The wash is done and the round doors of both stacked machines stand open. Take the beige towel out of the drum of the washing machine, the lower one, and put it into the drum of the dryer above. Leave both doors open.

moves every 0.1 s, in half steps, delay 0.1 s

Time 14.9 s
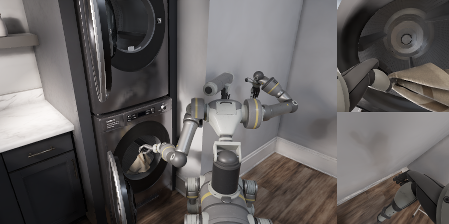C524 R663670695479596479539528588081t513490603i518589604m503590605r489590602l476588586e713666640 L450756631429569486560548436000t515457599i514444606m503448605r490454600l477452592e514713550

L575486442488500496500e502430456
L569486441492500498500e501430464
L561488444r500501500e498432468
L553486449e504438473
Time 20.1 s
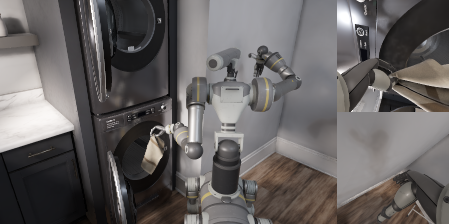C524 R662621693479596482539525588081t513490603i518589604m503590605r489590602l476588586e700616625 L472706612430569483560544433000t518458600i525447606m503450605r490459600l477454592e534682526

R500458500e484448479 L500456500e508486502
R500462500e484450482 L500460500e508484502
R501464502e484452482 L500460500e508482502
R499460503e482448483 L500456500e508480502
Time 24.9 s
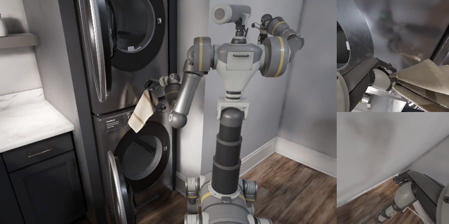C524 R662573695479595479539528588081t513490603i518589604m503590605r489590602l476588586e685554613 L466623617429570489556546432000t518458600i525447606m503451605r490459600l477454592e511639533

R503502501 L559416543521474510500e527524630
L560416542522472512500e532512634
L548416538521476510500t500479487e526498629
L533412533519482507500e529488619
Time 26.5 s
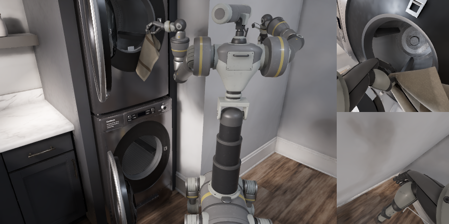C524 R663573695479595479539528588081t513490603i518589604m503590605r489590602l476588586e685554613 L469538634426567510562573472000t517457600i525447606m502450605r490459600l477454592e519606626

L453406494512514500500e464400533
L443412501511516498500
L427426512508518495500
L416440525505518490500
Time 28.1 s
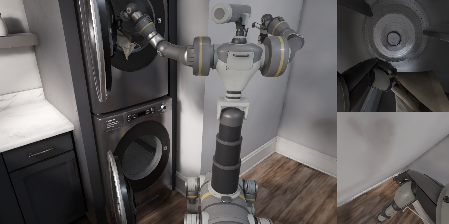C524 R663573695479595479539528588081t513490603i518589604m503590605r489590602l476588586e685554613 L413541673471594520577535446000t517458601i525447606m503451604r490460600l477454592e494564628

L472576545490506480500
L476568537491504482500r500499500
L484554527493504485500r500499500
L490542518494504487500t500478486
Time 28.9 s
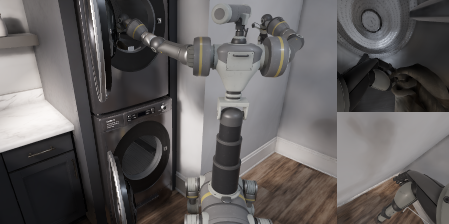C524 R663573695479595479539528588081t513490603i518589604m503590605r489590602l476588586e685554613 L407562683490599511579514440000t517459601i525448606m503451604r490459601l477454592e485556622

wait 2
Lr500501500
Lr500502499
hold
Lr500499500
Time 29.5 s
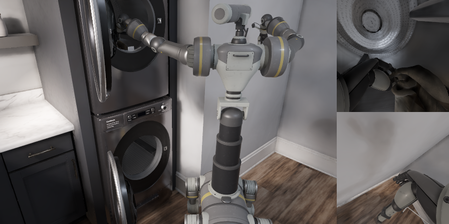C524 R663573695479595479539528588081t513490603i518589604m503590605r489590602l476588586e685554613 L407562683490599511579514440000t517459601i525448606m503451604r490460600l477454592e485556622

Lt500480488i492519492m501507497r500497501l499499500
Lt497499500i494507499m501493502r499484505l497488502
L503492501501500502500t497529506i496481502m501474503r499465505l497472500
L505472497504498502500t498549503i498466498m501461501r499456500l500462494
L509452492508496505500t499551500i498463496m501467499r501467497
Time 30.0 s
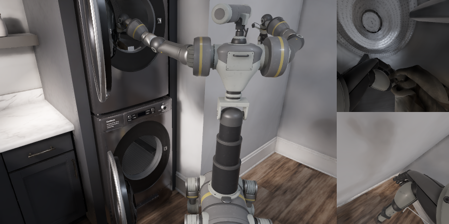C524 R662573695479595479539528588081t513490603i518589604m503590605r489590602l476588586e685554613 L407561683490599511579515440006t514463603i520445607m503444607r489444605l474442594e485556622

L513436487510496508500t499532496i498478496m500481497
L517432482511496510500t500512497i499493498r501494498l501494497
L519438478511494510500
L517452479510494508500i500501500
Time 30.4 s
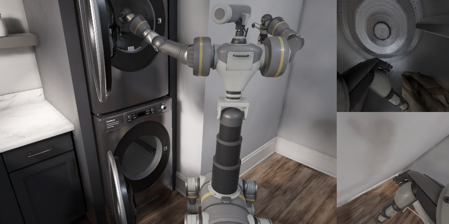C524 R663573695479595479539528588081t513490603i518589604m503590605r489590602l476588586e685554613 L410548681484597518579523444080t513511603i518410604m503411605r490411602l476413586e488555624

L511474488
L502492496501500502500
hold
hold
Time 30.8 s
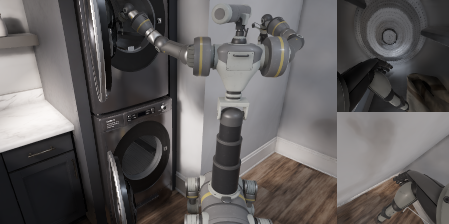C524 R663573695479595479539528588081t513490603i518589604m503590605r489590602l476588586e685554613 L412542678480596522580529447080t513511603i518411604m503410605r490410602l477413586e491556626

hold
hold
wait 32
L514486484505498504500
L526472467512494507500
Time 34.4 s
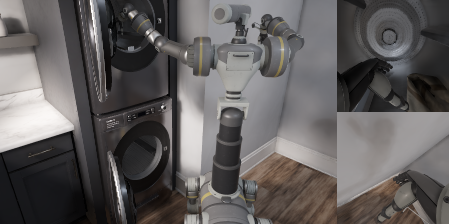C524 R662573695479595479539528588081t513490603i518589604m503590605r489590602l476588586e685554613 L413540677478595523580531448080t513511603i518411604m503410605r490410602l477413586e492558627

L540466455513492509500
L548468445513492509500
L557472437513490509500e539536520
L564474433513490509500e541532519
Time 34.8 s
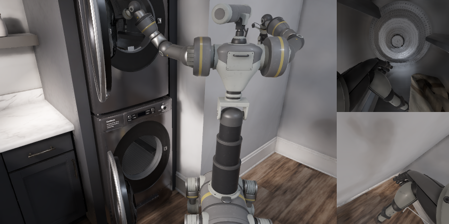C524 R663573695479595479539528588081t513490603i518589604m503590605r489590602l476588586e685554613 L423533665470590531580541457080t513511603i518411604m503410605r490410602l477413586e499566631

L568476432512490507500
L570480431510490505500
L571484433509490506500
L570488431509490506500
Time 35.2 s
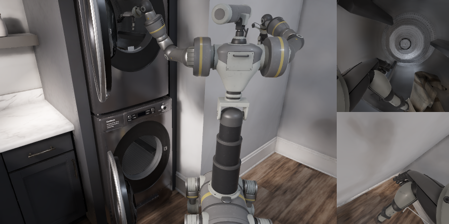C524 R663573695479595479539528588081t513490603i518589604m503590605r489590602l476588586e685554613 L438529651463586536581549467080t513511603i518411604m503410605r490410602l477413586e506572634

L570490431509490506500e538510514
L570492431507490507500e566492521
L569494429506492506500e568480520
L566498429505492504500e546490513
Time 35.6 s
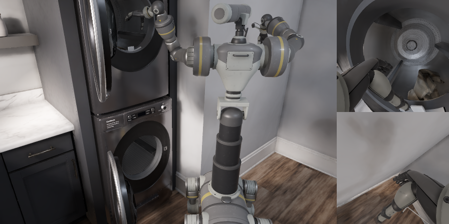C524 R662573695479595479539528588081t513490603i518589604m503590605r489590602l476588586e685554613 L451527637457581539580555475080t513511603i518411604m503410605r490410602l477413586e515573636

L558502434505492504500e522498505
R497498499 L550504441505492504500
L543504453503494505500
L535502463502496503500
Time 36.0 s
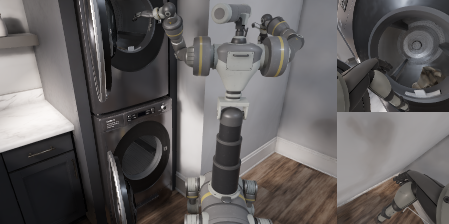C524 R662573695479595479539528588081t513490603i518589604m503590605r489590602l476588586e685554613 L463527624451578539579559482080t513511603i518411604m503410605r490410602l477413586e521572638

L519500478
L505500492
L500500500500500500500
hold
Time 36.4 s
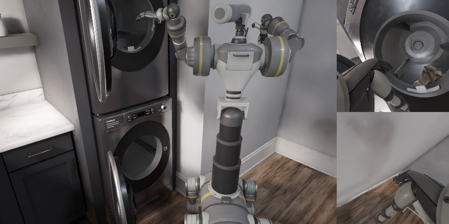C524 R662573695479595479539528588081t513490603i518589604m503590605r489590602l476588586e685554613 L467528620450577539579560483080t513511603i518411604m503410605r490410602l477413586e522571638

L500500500
hold
hold
hold
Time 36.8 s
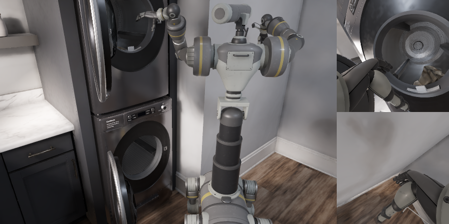C524 R663573695479595479539528588081t513490603i518589604m503590605r489590602l476588586e685554613 L467528620450577540578560483080t513511603i518411604m503410605r490410602l477413586e522571638

hold
hold
hold
hold
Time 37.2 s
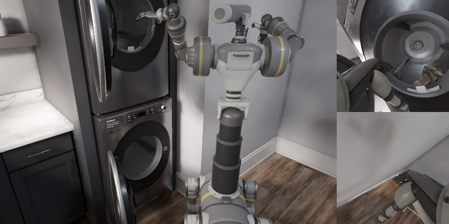C524 R663573695479595479539528588081t513490603i518589604m503590605r489590602l476588586e685554613 L467528620450577539578560483080t513511603i518411604m503410605r490410602l477413586e522571638

hold
hold
hold
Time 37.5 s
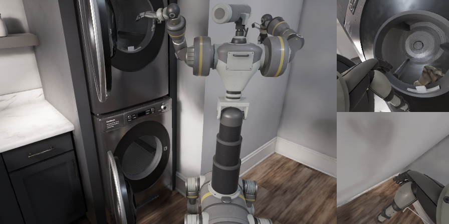C524 R662573695479595479539528588081t513490603i518589604m503590605r489590602l476588586e685554613 L467528620450577539578560483080t513511603i518411604m503410605r490410602l477413586e522571638

hold
hold
hold
hold
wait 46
done
